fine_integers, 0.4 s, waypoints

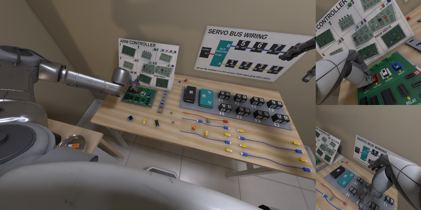R 584 -366 389, -5 29 -96, 99 17 0, 104, tips 9 -10 133, 25 112 135, 6 113 135, -11 113 131. L 634 302 52, 3 0 -100, -100 -4 -3, 0, tips 16 -38 135, 17 -61 135, 7 -49 68, -11 -46 60. Base. Head 14 54. Camera 126 17 642, 56 14 -82, 25 -97 0
58388,-36620,38924,-18644,-22188,-2833,10370,877,-990,13310,2487,11225,13492,649,11268,13534,-1136,11308,13135,63371,30176,5184,-22569,21593,-307,48,1647,-3819,13462,1728,-6089,13534,708,-4886,6757,-1067,-4642,5994,0,0,0,2504,9500

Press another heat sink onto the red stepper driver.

58392,-36601,38925,-18645,-22187,-2827,10370,878,-985,13311,2491,11221,13493,655,11266,13535,-1140,11305,13136,63397,29963,4627,-22552,21571,-477,0,1743,-5393,12958,1933,-4729,13008,702,-4829,6781,-1064,-4622,6016,-1,11,1,2520,9487
